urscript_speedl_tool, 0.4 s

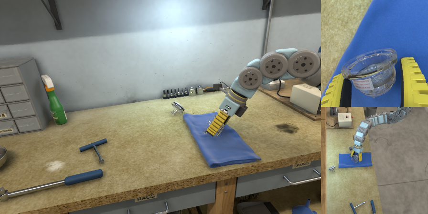R 169 410 633, -45 89 9, 56 20 80, 78. Base. Camera 444, -4 43 90, 100 8 0

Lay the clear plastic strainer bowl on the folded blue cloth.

speedl(in_tool([0.000, 0.001, -0.013, 0.00, 0.00, 0.00]), a=5)
rq_move(28)
set_base([0.000, 0.000, 0.000])
